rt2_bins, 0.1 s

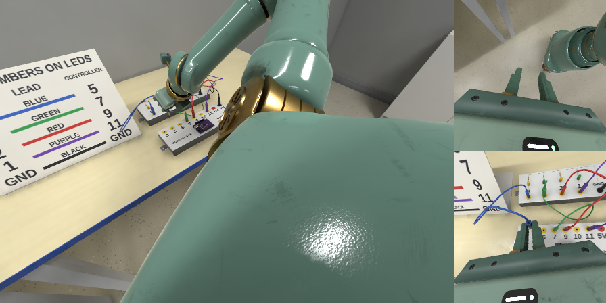R 394 -539 134, 56 -36 -75, -54 -84 -1, 9. L 390 263 184, 3 -38 -93, -100 -8 0, 34. Base. Head -82 50. Camera 132 -76 493, 9 -64 -77, -99 -14 0

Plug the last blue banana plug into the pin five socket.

0 128 128 121 126 127 127 255 128 128 128 128 128 128 176 128 128 128 128 128
